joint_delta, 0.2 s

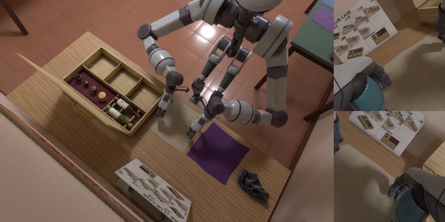R joints 60 44 -56 123 23 -82 58, 628 -110 857, 2 0 -100, 100 9 2, 70, tips 21 13 153, 30 103 154, 6 103 155. L joints 49 40 -44 124 19 -86 51, 621 125 856, 2 0 -100, -100 4 -2, 69, tips 21 -13 153, 30 -103 155, 6 -103 154. Torso joints 480. Base. Camera 1156 166 2197, -36 -18 -91, -59 80 8

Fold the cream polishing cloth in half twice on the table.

R496499498496495506500501t500500500i500500500m500500500 L496500499495497508499501t500500500i500500500m500500500 B500500500
